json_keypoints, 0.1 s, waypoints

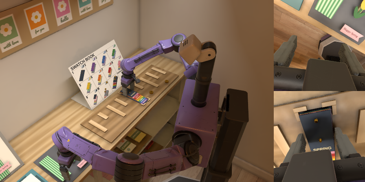R 497 -339 40, 0 0 -100, -33 -94 0, 66. L 544 339 123, 0 0 -100, 0 -100 0, 94. Camera 69 904 1150, 22 -73 -65, -96 -28 0
{"right": {"points": [496.9, -338.8, 159.6, 511.3, -298.4, 39.6, 482.7, -379.2, 39.6]}, "left": {"points": [544.1, 339.5, 243.2, 544.1, 282.4, 123.2, 544.1, 396.4, 123.2]}}

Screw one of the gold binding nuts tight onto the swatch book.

{"right": {"points": [497.0, -338.5, 169.4, 511.4, -298.3, 49.3, 483.1, -379.2, 49.4]}, "left": {"points": [543.4, 339.5, 243.4, 544.3, 282.5, 123.4, 542.6, 396.5, 123.4]}}
